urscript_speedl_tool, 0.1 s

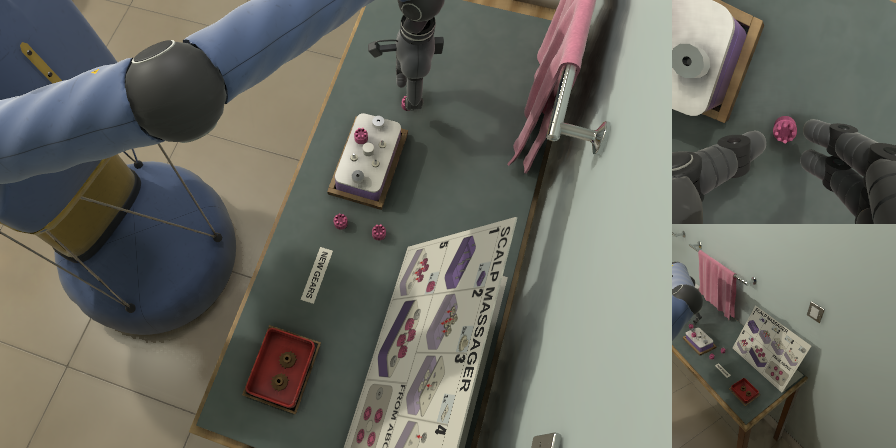R 93 1045 708, -1 100 0, -2 0 100, 32, tips 0 -28 177, 15 27 178, -15 27 178. Camera 1114, -5 93 37, 100 5 0

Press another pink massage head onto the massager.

speedl(in_tool([0.000, -0.007, 0.024, 0.00, 0.00, 0.00]), a=5)
rq_move(201)
set_thumb([0.000, 0.000, 0.000])
set_index([0.000, 0.000, 0.000])
set_middle([0.000, 0.000, 0.000])
